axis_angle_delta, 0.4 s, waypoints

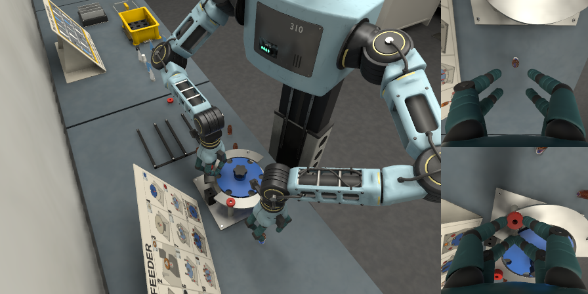R 342 -57 942, 0 0 -100, -100 2 0, 21, tips 18 -18 130, 19 19 131, -19 5 130, -19 -5 130. L 390 208 964, 0 0 -100, -95 31 0, 40, tips 19 28 131, 19 -29 131, -19 -28 131, -19 28 131. Base. Camera 742 396 1753, -46 -47 -76, -70 71 -2

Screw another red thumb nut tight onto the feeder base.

right position: 0.3 0.1 0.2; rotation: -0.03 -0.03 -1.00 6.3; gripper: 0.6; thumb: 0.1 2.3 -1.1; index: -0.1 -3.6 -2.1; middle: 0.0 -3.2 -2.3; ring: 0.0 3.1 -2.3
left position: 0.0 0.0 0.0; gripper: 4.0; thumb: 0.0 0.0 0.0; middle: 0.0 0.0 0.0; ring: 0.0 0.0 0.0
